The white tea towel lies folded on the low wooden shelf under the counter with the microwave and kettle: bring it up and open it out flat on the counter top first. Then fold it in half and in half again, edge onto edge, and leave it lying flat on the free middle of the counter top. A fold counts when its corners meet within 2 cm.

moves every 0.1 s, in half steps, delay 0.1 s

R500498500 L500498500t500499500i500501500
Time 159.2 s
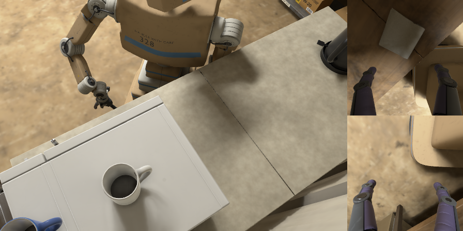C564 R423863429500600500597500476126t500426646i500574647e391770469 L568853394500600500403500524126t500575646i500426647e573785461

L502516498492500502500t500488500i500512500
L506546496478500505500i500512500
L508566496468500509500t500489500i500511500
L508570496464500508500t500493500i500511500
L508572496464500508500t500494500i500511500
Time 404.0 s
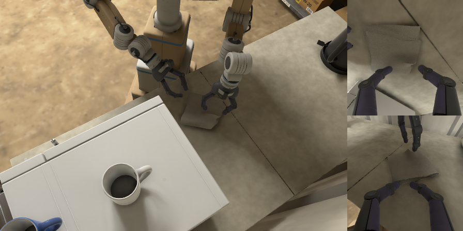C564 R522731386570555454446500416020t500481646i500518646e438684462 L552725363488598482598509481057t500537646i500464647e569687438

L500504494
L500506502
L500506504
L500506504
L498508502
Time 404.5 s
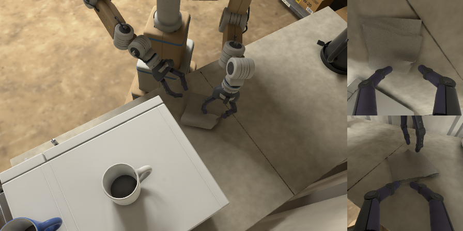C564 R522731386570555454446500416020t500481646i500518646e438684462 L552727360485597482598512483057t500537646i500464647e566686436

L498510502
L498510502
L500512504
L500512502
L500510502
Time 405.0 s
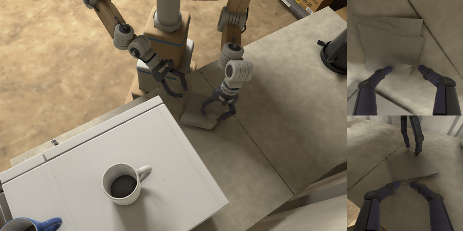C564 R522731386570555454446500416020t500481646i500518646e438684462 L552731360485597482598512483057t500537646i500464647e565686437

L498510502
L498510502
L500508504
L500504504
L500502502
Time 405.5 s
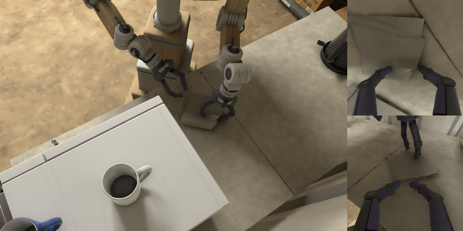C564 R522731386570555454446500416020t500481646i500518646e438684462 L552734360485597482598512483057t500537646i500464647e564686438

L498500502
L498498502
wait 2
L498498502t500495500i500505500
hold
L498500502t500495500i500505500
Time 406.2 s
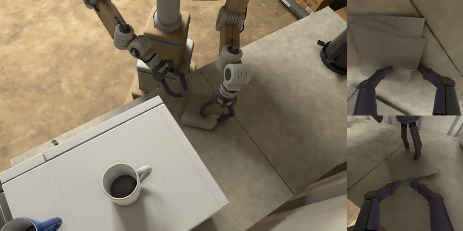C564 R522731386570555454446500416020t500481646i500518646e438684462 L552734360485597482598512483055t500536646i500464647e563686438

L498500502t500495500i500505500
L496498502t500495500i500505500
L496498502t500495500i500505500
Lt500495500i500505500
Lt500495500i500505500
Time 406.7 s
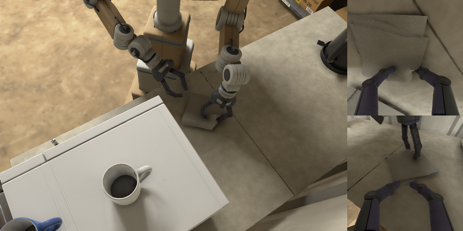C564 R522731386570555454446500416020t500481646i500518646e438684462 L551735360485597482598512483038t500527646i500472647e563686438

L500498502t500495500i500506500
Lt500495500i500506500
Lt500495500i500506500
Lt500495500i500506500
Lt500495500i500506499
